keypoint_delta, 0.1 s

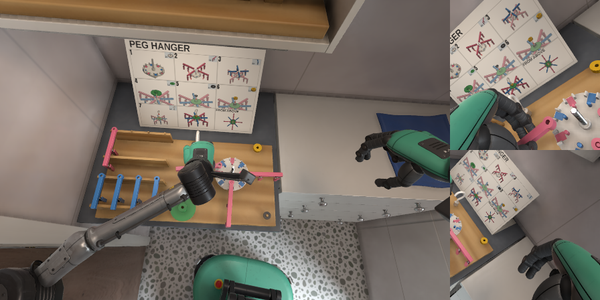R 315 399 140, 1 100 -1, -33 2 94, 40, tips 15 19 124, 23 74 125, 7 74 125, -10 41 66, -22 39 60. L -19 603 212, -1 100 0, 3 0 -100, 7, tips 15 -34 124, 23 -56 125, 7 -55 125, -10 -43 56, -22 -41 51. Base. Camera 747, 5 92 40, 100 -6 0

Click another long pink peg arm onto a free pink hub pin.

R500500500498500504501500496t500500500i500499500m500500500r500500500l500500500 L507514496499500506502501492t502480493i498509496m499510495r500500500l501501500
